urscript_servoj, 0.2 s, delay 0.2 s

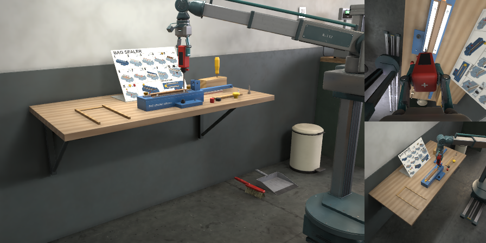R joints 43 102 203 203 0 -103 122, 668 -573 1079, 0 0 -100, 26 -97 -1, 41. Torso joints 630. Base. Camera 1687 866 1227, -55 -79 -27, -82 58 -1
servoj([0.7476, 1.7889, 0.203, 0.203, -0.0001, -1.7948, 2.1334])
rq_move(145)
set_torso([0.630])
set_base([0.000, 0.000, 0.0000])

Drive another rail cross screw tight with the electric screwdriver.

servoj([0.7504, 1.7733, 0.203, 0.203, 0.0103, -1.7867, 2.1328])
rq_move(175)
set_base([0.000, 0.000, -0.0002])
